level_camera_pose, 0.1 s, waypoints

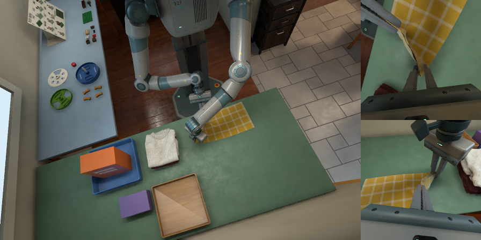R -31 1153 480, 12 72 -69, -99 11 -6, 2. L -83 1213 363, 0 100 0, 76 0 -65, 20. Base. Camera 1244, -15 91 38, 99 16 0
R492788370512572431401511494002 L479803341500600500576500435020 B500500500

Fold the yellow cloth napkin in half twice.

R492788370513572432401512494000 L479803341499600500576500435020
